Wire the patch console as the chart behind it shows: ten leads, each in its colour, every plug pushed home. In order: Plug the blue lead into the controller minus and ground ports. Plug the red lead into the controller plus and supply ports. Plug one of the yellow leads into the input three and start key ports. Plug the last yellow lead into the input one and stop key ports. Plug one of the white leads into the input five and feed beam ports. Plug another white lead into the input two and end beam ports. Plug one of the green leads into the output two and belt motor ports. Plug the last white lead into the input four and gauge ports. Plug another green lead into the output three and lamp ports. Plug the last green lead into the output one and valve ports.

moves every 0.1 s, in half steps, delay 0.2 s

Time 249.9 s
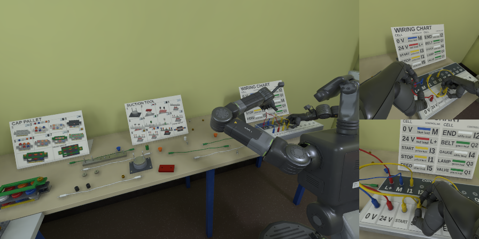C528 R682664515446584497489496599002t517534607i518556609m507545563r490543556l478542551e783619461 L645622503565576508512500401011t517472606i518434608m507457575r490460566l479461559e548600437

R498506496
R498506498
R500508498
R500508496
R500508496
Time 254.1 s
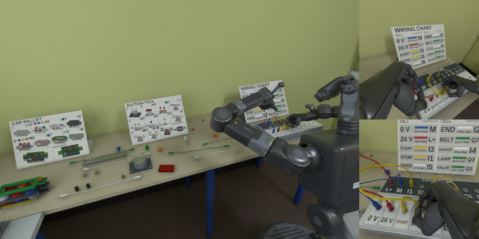C528 R682663515441581494489500599000t519535605i520554607m507544565r490540558l479540552e784620460 L645622503565576508512500401011t517472606i518434608m507457575r490460566l479461559e548601437

R500510496t498493503i498511501m500500509l500499505 L492484494500498500500
R502504496t498492504i498512502r500500507 L490482494
R502496498t497490504i498510502m499500505 L490482492
R502490496t496491503i499503501l500500502 L490480490500498500500
R508480498t498497500 L490480488
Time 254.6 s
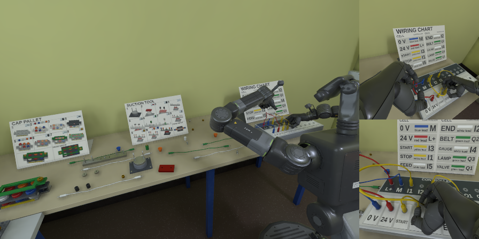C528 R682663515442581493490501599007t519532606i518565608m507544573r490540564l478539557e784620460 L643619502565576508513500401011t517472606i518434608m507457575r490460566l479461559e547600436

R518474496t500501499i500499500l501500502 L490480490500498500500
R530466488t501502499 L488482492
R538458478 L490482492500498500500
R546448468 L490482490
R552442460 L490482490500498500500
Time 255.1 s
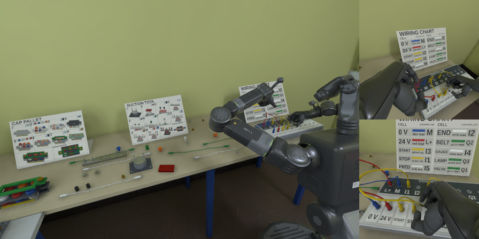C528 R687657513442581493490501599012t517527607i517566608m506543575r490540566l479539559e787619456 L640614500565576509514500401011t517472606i518434608m507457575r490460566l479461559e546598433

R558436456 L488482492
R560428458 L488482492500498500500
R552420458 L490482492
R532418462500498500500 L490482492500498502500
R480430474500496502500 L488482492e498490490
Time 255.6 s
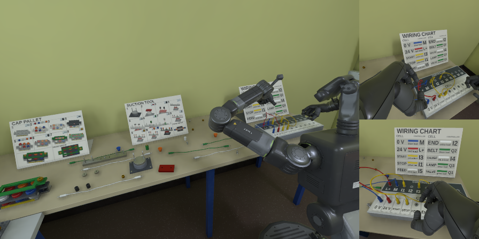C528 R701641503442581494490500600012t517528607i517566608m506543575r490540566l479539559e795620440 L638610499564576510516500401011t517472606i518434608m507457575r490460566l479461559e545597431

R430446488498494504500e472458558 L488484492500498500500e496490486
R402460497498494504500 L486484492
R396468501498494504500 L486482492500498500500
R394472501 L488482490
R396472499500496504500 L490482490502498500500
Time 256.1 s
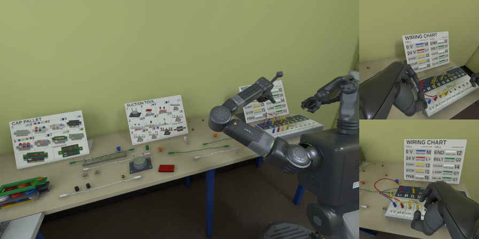C528 R686626499440579490486501599012t517528607i517566608m506543575r490540566l479539559e789611450 L634605497564576511518500402011t517472606i518434608m507457575r490460566l479461559e544595428

R396472499500496504500e428450571 L490480490
R400474501500496504500e428452561 L490482490500498500500
R412474501502496504500 L492484492
R432482500500496504500 L494488494500498500500
R464488500
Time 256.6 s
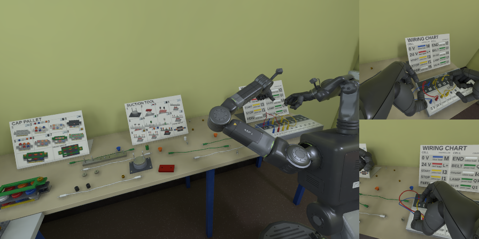C528 R662619500438578488482501598012t517528607i517566608m506543575r490540566l479539559e775600465 L632601495563576513519500402011t517472606i518434608m507457575r490460566l479461559e543594426

L500496496
hold
hold
hold
hold
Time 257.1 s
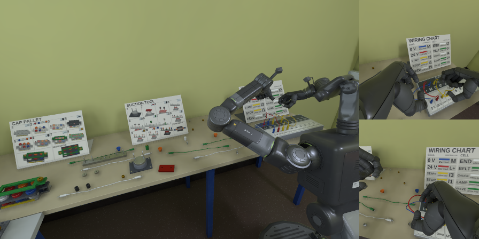C528 R655618500437577487481501598012t517528607i517566608m506543575r490540566l479539559e767597471 L631600495563576513520500402011t517472606i518434608m507457575r490460566l479461559e543594425

L502498500
R502500498
L502500498
hold
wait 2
B500503501
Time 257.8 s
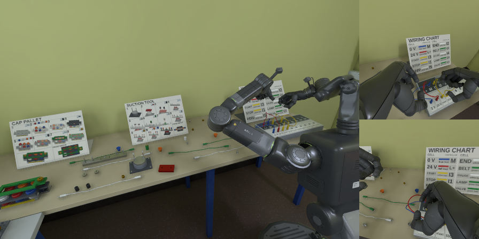C528 R656618500437577487481501598012t517528607i517566608m506543575r490540566l479539559e768597470 L631601495563576513520500402011t517472606i518434608m507457575r490460566l479461559e543594425

B500512502
B500524504
B500536507
B499548510
B499556511
B499561512
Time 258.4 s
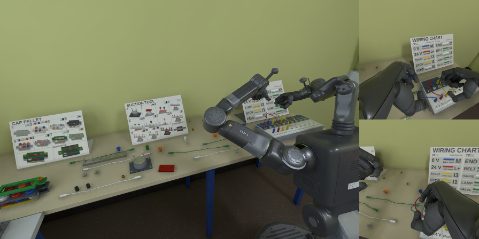C528 R643618498437577486479501598012t517528607i517566608m506543575r490540566l479539559e751597470 L619601492563576514521500402011t517472606i518434608m507457575r490460566l479461559e528594419

B499563512
R504498500 B499562512
B499558511
B499553511
B499544509
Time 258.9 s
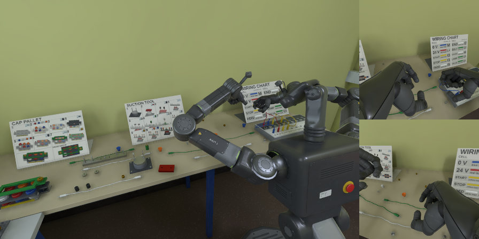C528 R609618490438577484475501597012t517528607i517566608m506543575r490540566l479539559e723597466 L585601483563576517525500403011t517472606i518434608m507457575r490460566l479461559e501594409

B500534507
B500521504
hold
hold
hold
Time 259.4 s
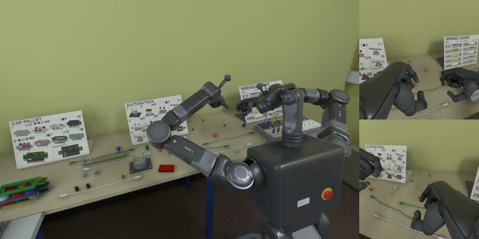C528 R585618484439577482473501596012t517528607i517566608m506543575r490540566l479539559e700597463 L561601476562576519528501404011t517472606i518434608m507457575r490460566l479461559e480593400

hold
hold
hold
hold
hold
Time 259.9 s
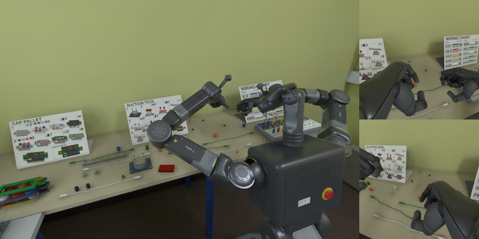C528 R586618484439577482473501596012t517528607i517566608m506543575r490540566l479539559e700597464 L562601477562576519528500404011t517472606i518434608m507457575r490460566l479461559e480594400

R504500498t500499500i500501500 L500498496t500501500i500499500
R510512500502500492500t500495500i500504500 L492500490t499505500i499495500
R518528504506500484500 L482502482
R528542506508500476500 L472506474i499497500
R536554508510500470500 L466508468
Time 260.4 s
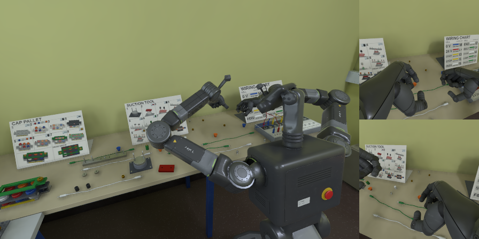C528 R586619484440578482473501596014t517527607i517568608m506543575r490540566l479539559e700597464 L561601476562576519528500404013t517473606i518433608m507457575r490460566l479461559e479594399

R538558510510498468500 L464508468
R538558510510498466500 L462508468
R538558510512500466500e494494502 L464508468
R536558508512500468500e492492502 L464506466
R536560508510500468500 L464506466
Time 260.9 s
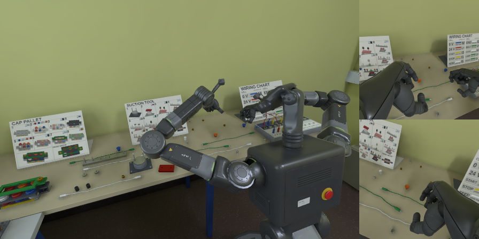C528 R596634487463592488472501596019t517523607i517570608m506543575r490540566l479539559e700598464 L552603469562576519528501404018t517476606i517429608m507457575r490460566l479461559e474600389

R536560510510500468500 L464508466
R538564510510500468500 L464510468
R538566510510500472500 L464508468
R534566508506500482500 L466506468
R528564506 L466506468
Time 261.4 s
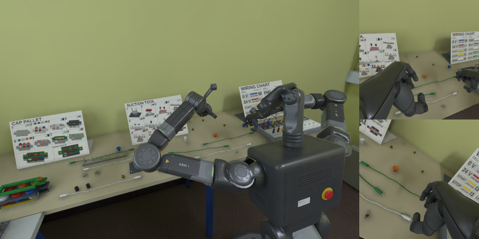C528 R607651490491600497472501596019t517523607i517570608m506543575r490540566l479539559e698598465 L542606461562576519528501404018t517476606i517429608m507457575r490460566l479461559e470606377

R522556504500500498500 L470506472
R518542504 L478504478
R510522502e504504498 L490502488
Re500494498 L498500494
R502496498502500500500
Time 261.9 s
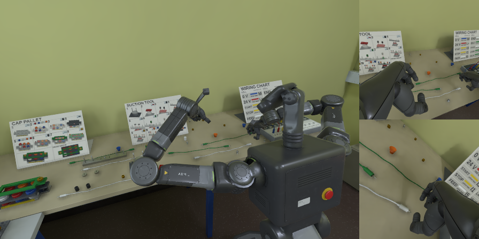C528 R614667492500600499472501596019t517523607i517570608m506543575r490540566l479539559e700605466 L533608453562576519528501404018t517476606i517429608m507457575r490460566l479461559e468612366

hold
hold
R500498500
hold
L502496498
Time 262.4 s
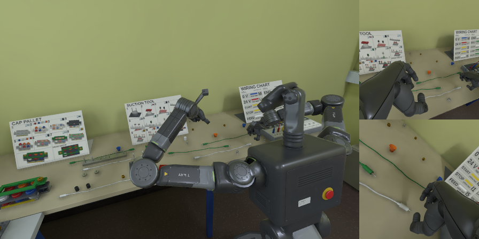C528 R614667492500600500472500596019t517523607i517570608m506543575r490540566l479539559e700605466 L533608453562576518528500404018t517476606i517429608m507457575r490460566l479461559e468611366

hold
L502496498
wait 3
R494514496t500505500i500495500
R484530492t500503499i500497499m500500499r500500499
R480542490500502500500t500502500r499500500
R482544492t500499499i500498499r499500500
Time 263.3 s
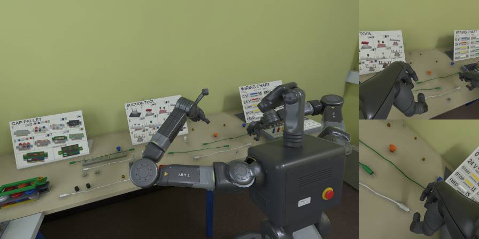C528 R613669491500600500472500596016t517525607i517568608m506543575r490540566l479539559e698606468 L533608453562576519528501404018t517476606i517429608m507457575r490460566l479461559e468611366

R488538494t500503499i501495498m500500498r500500498l500500499
R496530496t500502500i500499500m500500501r501500500l500500501
R502520498t500503499i500497499m501500500r501500499l500500499
R502514500t500500501i499501501m500500502r500500501l500500501
R502508500t500501500i500498500m500501500
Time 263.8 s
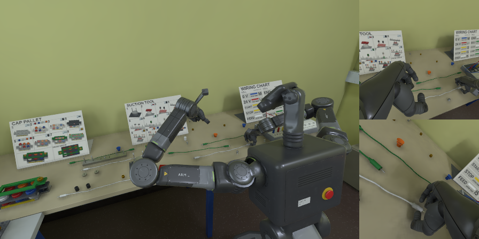C528 R609679490500600500473500596011t517528606i518564606m506543573r490540565l479539559e693610471 L533608453562576518528500404018t517476606i517429608m507457575r490460566l479461559e468611366

R502506498t500500501i500501501m500501501
hold
Ri500502501
Rt500499500
hold
Rt501502500i500498501
